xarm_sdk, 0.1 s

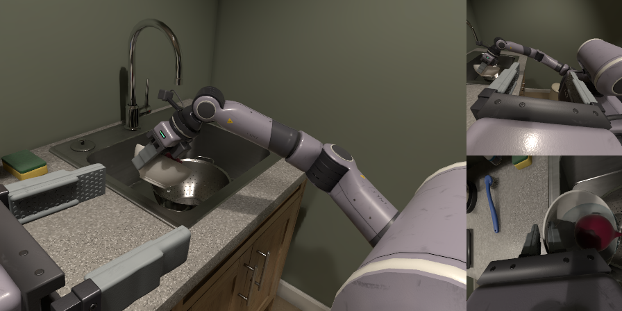R 670 -200 1014, 56 33 -76, 14 -94 -30, 20. L 331 130 1249, -9 -99 -7, -100 9 -2, 94. Camera 160 272 1428, 44 -76 -48, -82 -56 13
right.set_servo_cartesian([669.6, -200.2, 1013.6, -158.3, -35.0, -4.4])
right.set_gripper_position(176)
left.set_servo_cartesian([330.5, 130.1, 1249.0, -161.5, -85.8, -113.7])
left.set_gripper_position(850)

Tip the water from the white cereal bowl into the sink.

right.set_servo_cartesian([675.3, -209.3, 1022.0, -148.6, -33.4, -12.3])
right.set_gripper_position(0)
left.set_servo_cartesian([330.0, 130.2, 1249.1, -161.1, -85.8, -114.1])
